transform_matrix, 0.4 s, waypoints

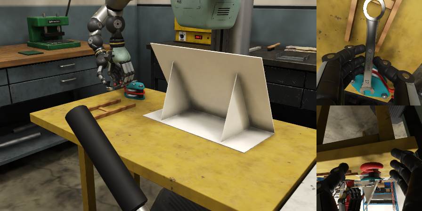R 378 -256 898, -15 66 -73, -98 -21 1, 79, tips 0 -49 145, 23 47 147, 0 48 146, -23 48 146. L 431 -16 948, -4 7 -100, 59 -81 -8, 13, tips 0 15 144, 23 -15 146, 0 -15 146, -23 -16 146. Base. Camera 864 1139 1263, -44 -84 -32, -89 46 0
right matrix: 0.153 -0.977 -0.150 0.378 -0.716 -0.214 0.664 -0.256 -0.681 0.006 -0.732 0.898; gripper: 0.079; thumb: 0.000 -0.049 0.145; index: 0.023 0.047 0.147; middle: 0.000 0.048 0.146; ring: -0.023 0.048 0.146
left matrix: 0.808 0.587 -0.038 0.431 0.588 -0.806 0.065 -0.016 0.008 -0.075 -0.997 0.948; gripper: 0.013; thumb: 0.000 0.015 0.144; index: 0.023 -0.015 0.146; middle: 0.000 -0.015 0.146; ring: -0.023 -0.016 0.146
base: 0.000 0.000 0.000

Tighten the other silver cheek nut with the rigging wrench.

right matrix: 0.136 -0.982 -0.131 0.373 -0.722 -0.189 0.666 -0.248 -0.679 0.004 -0.734 0.896; gripper: 0.080; index: 0.023 0.048 0.147
left matrix: 0.670 0.741 -0.052 0.419 0.742 -0.666 0.068 -0.022 0.016 -0.084 -0.996 0.948; gripper: 0.000; thumb: 0.000 0.006 0.141; index: 0.023 -0.008 0.143; middle: 0.000 -0.010 0.144; ring: -0.023 -0.010 0.144
